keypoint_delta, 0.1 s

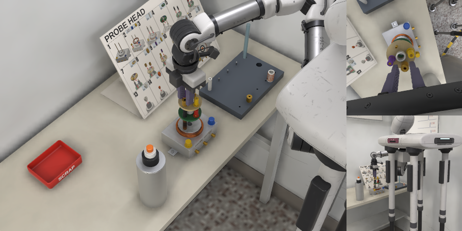R 20 1064 988, 0 100 0, 65 0 -76, 24. Base. Camera 1258, -1 76 65, 100 1 0

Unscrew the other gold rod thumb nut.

R500505500500500500500500500 B500500500
